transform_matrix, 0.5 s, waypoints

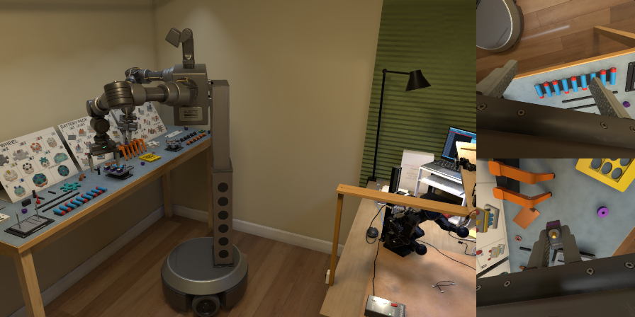R 450 -194 143, 13 5 -99, -99 12 -12, 19. L 450 370 203, 0 0 -100, 85 53 0, 110. Base. Camera -3 2101 900, -9 -93 -36, -100 10 0
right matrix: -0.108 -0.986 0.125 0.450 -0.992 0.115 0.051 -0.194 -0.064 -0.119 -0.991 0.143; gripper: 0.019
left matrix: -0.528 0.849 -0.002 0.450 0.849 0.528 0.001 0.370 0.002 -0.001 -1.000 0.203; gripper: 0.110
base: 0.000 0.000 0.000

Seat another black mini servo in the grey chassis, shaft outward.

right matrix: -0.471 -0.867 0.161 0.419 -0.878 0.478 0.006 -0.025 -0.082 -0.139 -0.987 0.124; gripper: 0.000
left matrix: -0.528 0.849 -0.002 0.450 0.849 0.528 0.000 0.370 0.001 -0.002 -1.000 0.203
